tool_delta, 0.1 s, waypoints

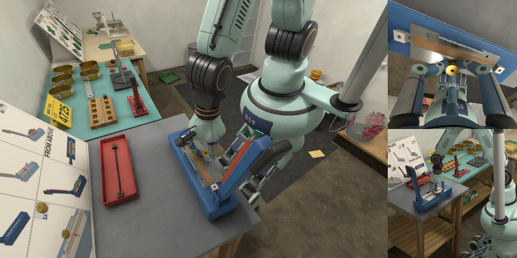R 28 422 357, 0 100 0, -26 0 97, 19, tips 0 -17 146, 15 8 146, -16 9 146. Base. Camera 498, -1 67 74, 100 2 0

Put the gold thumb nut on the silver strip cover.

R500501500500500578486t500521489i474487482m524484483 B499501500
